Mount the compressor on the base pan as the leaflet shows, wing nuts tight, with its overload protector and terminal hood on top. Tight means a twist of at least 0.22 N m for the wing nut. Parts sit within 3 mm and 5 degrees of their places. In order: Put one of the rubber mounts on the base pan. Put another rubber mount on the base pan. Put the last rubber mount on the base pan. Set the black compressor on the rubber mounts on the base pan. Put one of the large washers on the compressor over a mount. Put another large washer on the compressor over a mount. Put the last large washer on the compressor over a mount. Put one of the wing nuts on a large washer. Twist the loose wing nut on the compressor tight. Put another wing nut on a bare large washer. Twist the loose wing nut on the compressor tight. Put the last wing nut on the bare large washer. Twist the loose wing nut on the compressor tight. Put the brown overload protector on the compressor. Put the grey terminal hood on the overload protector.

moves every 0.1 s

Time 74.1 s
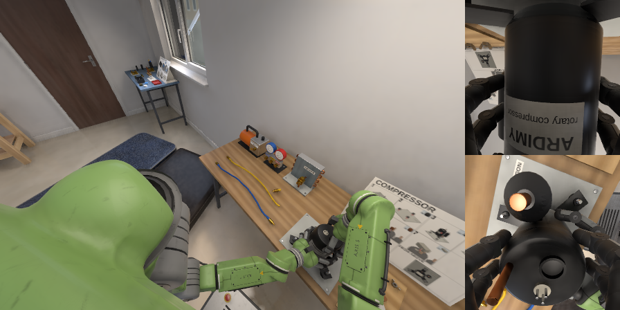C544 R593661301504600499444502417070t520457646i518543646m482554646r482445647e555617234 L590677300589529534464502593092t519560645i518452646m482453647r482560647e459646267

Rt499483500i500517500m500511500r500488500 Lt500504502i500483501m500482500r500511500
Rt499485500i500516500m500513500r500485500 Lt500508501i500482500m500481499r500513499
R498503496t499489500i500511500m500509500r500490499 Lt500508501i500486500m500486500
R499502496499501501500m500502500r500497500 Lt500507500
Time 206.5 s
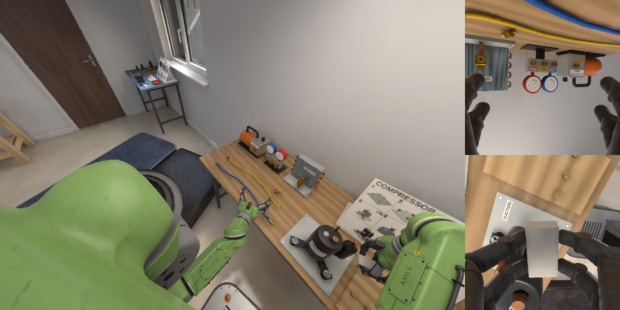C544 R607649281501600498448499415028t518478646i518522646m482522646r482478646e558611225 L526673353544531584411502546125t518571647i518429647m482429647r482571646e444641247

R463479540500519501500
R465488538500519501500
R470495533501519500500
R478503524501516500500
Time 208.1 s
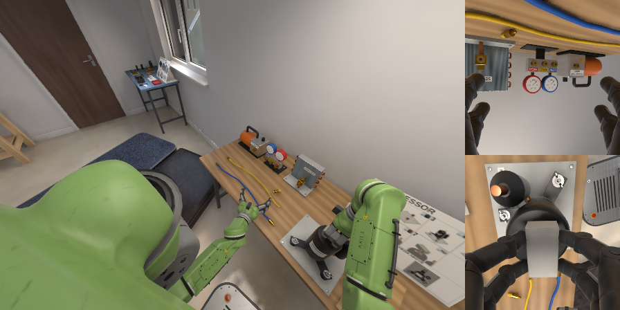C544 R590650301499600498418499442028t518478646i518522646m482522646r482478646e557611235 L526673353544531584411502546125t518571647i518429647m482429647r482571646e444641247

R501507499e500503499
R501505499e500502499
R500504499
R500504499
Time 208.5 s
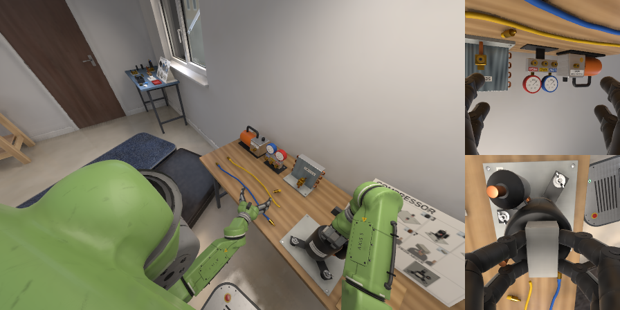C544 R590652301499600498418499442028t518478646i518522646m482522646r482478646e557612235 L526673353544531584411502546125t518571647i518429647m482429647r482571646e444641247

R500503499
R500504499
hold
R501504498
hold
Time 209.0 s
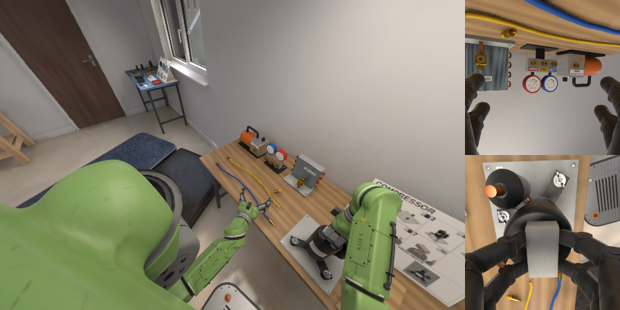C544 R590653301500600499418499442028t518478646i518522645m482522646r482478645e557613235 L526673354544531584411502546125t518571647i518429647m482429647r482571646e445641247

hold
R501502499t500512495i500481493m500481493r500519493
R501500499t500508497i500486496m500487496r500513496
Rt500505499i500490498m500491498r500509498
R501500500t500503499i500493498m500493498r500506498
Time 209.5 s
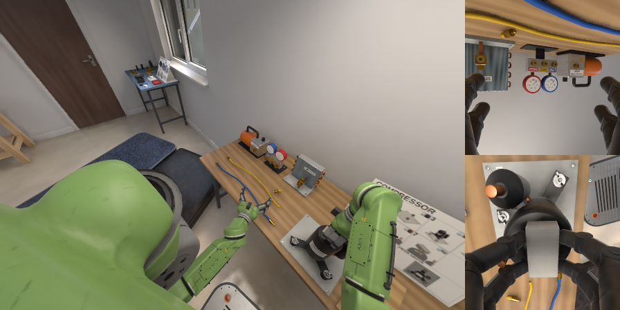C544 R590653301499600498418499442029t518478646i518523646m482523646r482478646e557612235 L526673353544531584411502546125t518571647i518429647m482429647r482571646e444641247

Rt500502500i500495499m500495499r500504499
R500500499t500501500i500496499m500496499r500502500
R500499499t500501500i500497499m500497499r500501500
R500498499t500501500i500498500m500498500r500501500
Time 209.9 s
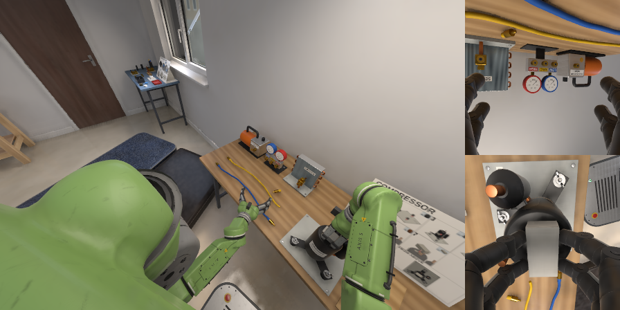C544 R590652301499600498418499442031t518477646i518524646m482524646r482477646e557612235 L526673353544531584411502546125t518571647i518429647m482429647r482571646e444641247

R500497499t500500499m500499500
R500496499i500499500r500501500
Rt500499500r500500499
hold
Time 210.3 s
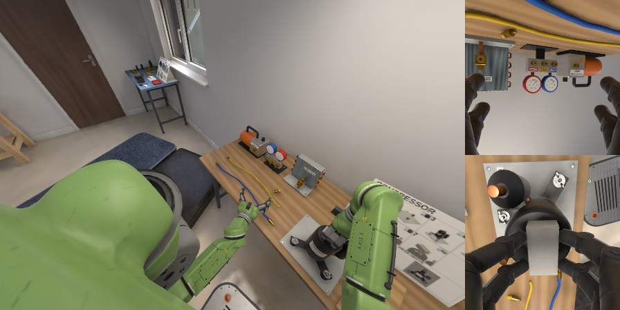C544 R590652301500600498418499442033t518476646i518525647m482525647r482476646e557612235 L526673353544531584411502546125t518571647i518429647m482429647r482571646e444641247

Rm500499500
hold
Ri500499499r500500501
Rt500499500i500501500m500501500r500499501
Rt500496500i500503500m500503500r500496501
Rt500494500i500505500m500505500r500494500
hold
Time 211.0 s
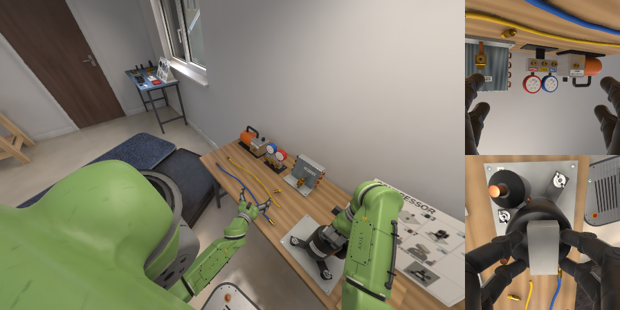C544 R590652301500600498418499442039t518472646i518527647m482527647r482473647e557611235 L526673353544531584411502546125t518571647i518429647m482429647r482571646e444641247

Rm500503500
R499498498
R499490498
R502481498
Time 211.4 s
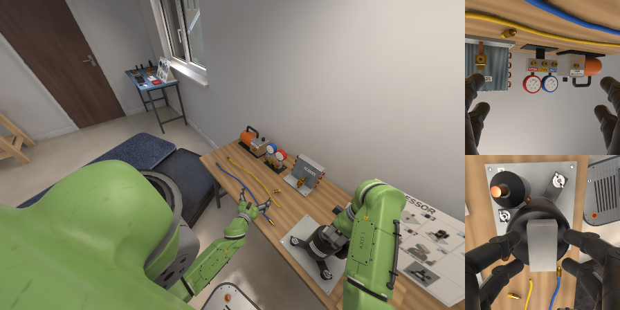C544 R590649301500600498418499442045t518470646i518530646m482530647r482470646e557610235 L526673353544531584411502546125t518571647i518429647m482429647r482571646e444641247

R517478495500502500500
R534481491500504500500
R546487484500510500500
R550493477500515500500
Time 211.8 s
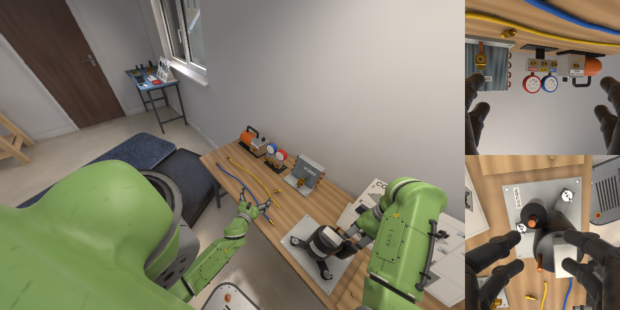C544 R606642296499600498413498452045t518470646i518530646m482530647r482470646e562604236 L526673353544531584411502546125t518571647i518429647m482429647r482571646e444641247

R548499474500517500500
R541501474500515499500
R530501479500512499500
R519500485500508499500
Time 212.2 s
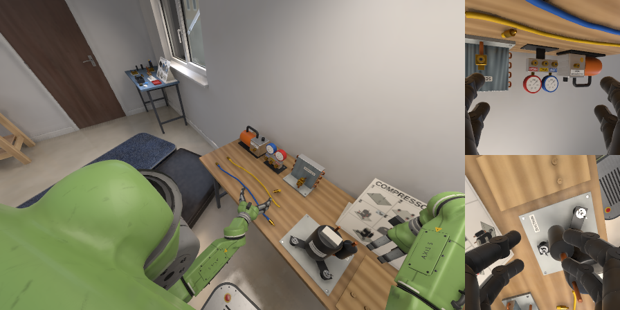C544 R622642286498600499405498470045t518470646i518530646m482530647r482470646e569604235 L526673353544531584411502546125t518571647i518429647m482429647r482571646e444641247

R509499492500504499500
hold
hold
hold
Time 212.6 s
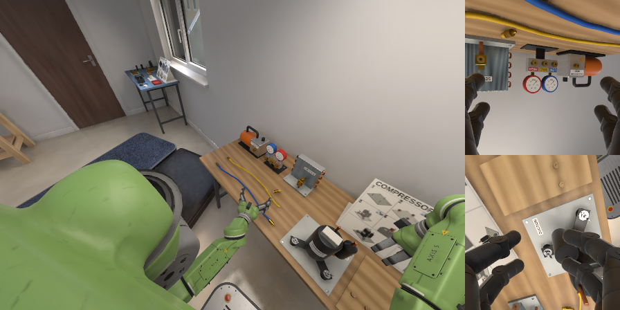C544 R623642285499600499404499472045t518470646i518530646m482530647r482470646e571604234 L526673353544531584411502546125t518571647i518429647m482429647r482571646e444641247

hold
hold
hold
hold
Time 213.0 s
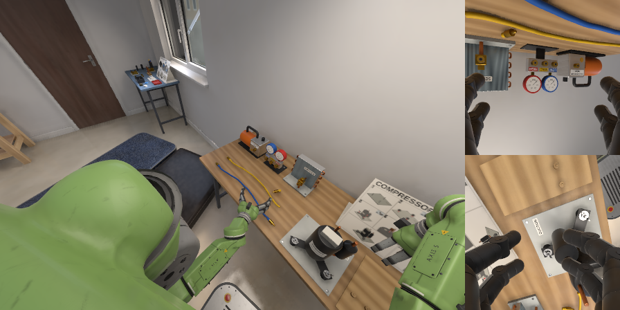C544 R623642285499600499404499472045t518470646i518530646m482530647r482470646e570604234 L526673353544531584411502546125t518571647i518429647m482429647r482571646e444641247

hold
hold
hold
hold
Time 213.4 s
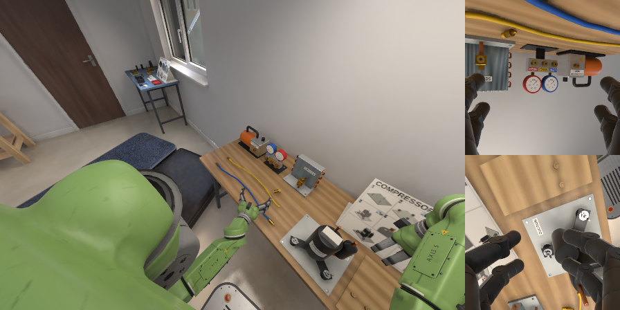C544 R623642285499600499404499472045t518470646i518530646m482530647r482470646e570604234 L526673353544531584411502546125t518571647i518429647m482429647r482571646e444641247

done
